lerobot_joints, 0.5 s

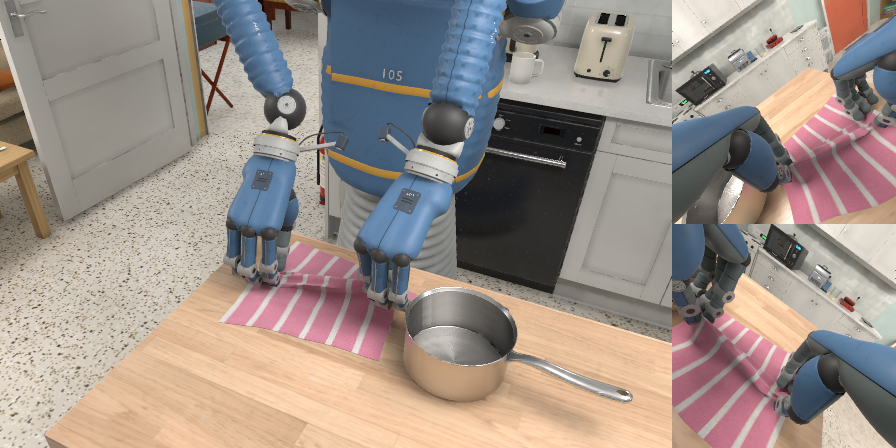R joints 122 5 35 106 -122 -37 116, 687 -27 26, 0 0 -100, 99 10 0, 20, tips 26 52 198, 37 98 199, 7 98 199, -22 99 194. L joints 136 -2 4 113 -6 13 2, 693 205 65, -1 -1 -100, -99 13 1, 0, tips 25 -62 198, 37 -84 201, 8 -81 198, -22 -81 194. Torso joints 329. Camera 1427 462 737, -74 -36 -57, -43 90 1
{"right_j1.pos": 121.7, "right_j2.pos": 4.8, "right_j3.pos": 34.8, "right_j4.pos": 106.0, "right_j5.pos": -122.5, "right_j6.pos": -37.2, "right_j7.pos": 115.7, "right_grip.pos": 13, "right_thumb_x.pos": 26.5, "right_thumb_y.pos": 52.3, "right_thumb_z.pos": 198.0, "right_index_x.pos": 37.1, "right_index_y.pos": 97.7, "right_index_z.pos": 199.2, "right_middle_x.pos": 7.0, "right_middle_y.pos": 98.3, "right_middle_z.pos": 199.2, "right_ring_x.pos": -22.1, "right_ring_y.pos": 99.1, "right_ring_z.pos": 193.9, "left_j1.pos": 136.4, "left_j2.pos": -1.6, "left_j3.pos": 3.9, "left_j4.pos": 112.8, "left_j5.pos": -5.7, "left_j6.pos": 13.2, "left_j7.pos": 1.8, "left_grip.pos": 0, "left_thumb_x.pos": 25.4, "left_thumb_y.pos": -62.5, "left_thumb_z.pos": 198.3, "left_index_x.pos": 36.5, "left_index_y.pos": -84.1, "left_index_z.pos": 200.7, "left_middle_x.pos": 7.6, "left_middle_y.pos": -80.8, "left_middle_z.pos": 198.5, "left_ring_x.pos": -21.8, "left_ring_y.pos": -81.0, "left_ring_z.pos": 193.9, "t1.pos": 329.1}

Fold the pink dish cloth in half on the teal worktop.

{"right_j1.pos": 121.4, "right_j2.pos": 4.4, "right_j3.pos": 34.6, "right_j4.pos": 105.5, "right_j5.pos": -121.8, "right_j6.pos": -36.8, "right_j7.pos": 115.2, "right_grip.pos": 16, "right_thumb_x.pos": 26.5, "right_thumb_y.pos": 49.4, "right_thumb_z.pos": 198.2, "right_index_x.pos": 37.0, "right_index_y.pos": 101.5, "right_index_z.pos": 201.3, "right_middle_x.pos": 7.0, "right_middle_y.pos": 98.5, "right_middle_z.pos": 199.2, "right_ring_x.pos": -22.1, "right_ring_y.pos": 99.0, "right_ring_z.pos": 193.9, "left_j1.pos": 136.4, "left_j2.pos": -1.6, "left_j3.pos": 3.9, "left_j4.pos": 112.7, "left_j5.pos": -5.7, "left_j6.pos": 13.1, "left_j7.pos": 1.8, "left_grip.pos": 0, "left_thumb_x.pos": 30.1, "left_thumb_y.pos": -96.6, "left_thumb_z.pos": 184.6, "left_index_x.pos": 35.5, "left_index_y.pos": -62.2, "left_index_z.pos": 191.7, "left_middle_x.pos": 8.0, "left_middle_y.pos": -74.1, "left_middle_z.pos": 195.2, "left_ring_x.pos": -21.8, "left_ring_y.pos": -81.7, "left_ring_z.pos": 193.9, "t1.pos": 328.9}
